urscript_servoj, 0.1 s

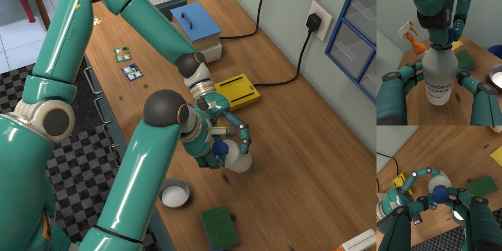R joints 136 4 -58 61 -102 84 -14, 460 303 204, 31 38 -87, 26 -92 -31, 19, tips 0 -18 144, 12 22 146, -12 15 146. L joints 55 129 -55 120 -144 -34 -62, 487 333 142, 63 -68 -37, -76 -44 -49, 51, tips 0 35 145, 12 -33 146, -12 -33 146. Torso joints 380. Camera 542 -120 891, -19 54 -82, 94 33 0
servoj([2.3683, 0.0656, -1.0132, 1.0658, -1.7837, 1.4604, -0.2486]) # right
rq_move(216) # right
set_thumb([0.000, -0.018, 0.144]) # right
set_index([0.012, 0.022, 0.146]) # right
set_middle([-0.012, 0.015, 0.146]) # right
servoj([0.9562, 2.2532, -0.9669, 2.0895, -2.5185, -0.5922, -1.0735]) # left
rq_move(153) # left
set_thumb([0.000, 0.035, 0.145]) # left
set_index([0.012, -0.033, 0.146]) # left
set_middle([-0.012, -0.033, 0.146]) # left
set_torso([0.380])

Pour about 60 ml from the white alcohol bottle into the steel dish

servoj([2.3831, 0.0802, -1.0417, 1.0751, -1.7523, 1.4453, -0.7378]) # right
rq_move(246) # right
set_thumb([0.000, 0.020, 0.121]) # right
set_index([0.012, -0.013, 0.129]) # right
set_middle([-0.012, -0.013, 0.131]) # right
servoj([0.9558, 2.2528, -0.9668, 2.0897, -2.5197, -0.5931, -1.0752]) # left
rq_move(183) # left
set_thumb([0.000, -0.008, 0.125]) # left
set_index([0.012, 0.001, 0.135]) # left
set_middle([-0.012, 0.002, 0.134]) # left
